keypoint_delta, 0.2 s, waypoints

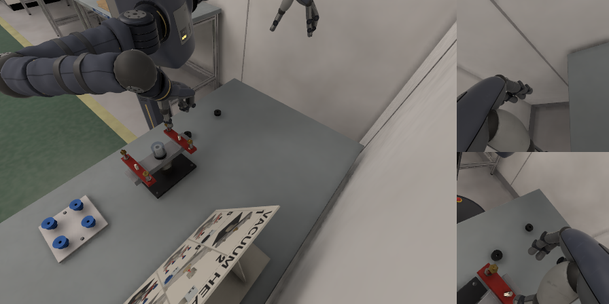R -135 410 454, 1 100 -1, 39 0 92, 61, tips 15 9 125, 24 85 126, 6 85 126, -10 40 66, -22 39 59. L 209 274 717, 0 100 0, -97 0 23, 96, tips 15 12 123, 21 -106 124, 4 -106 125, -13 -107 122, -28 -104 102. Base. Camera 587, 2 78 62, 100 -3 0

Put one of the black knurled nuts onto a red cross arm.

R500501511510500492491500508t500499500i500500500m500500500r500500500l500500500 L500500500
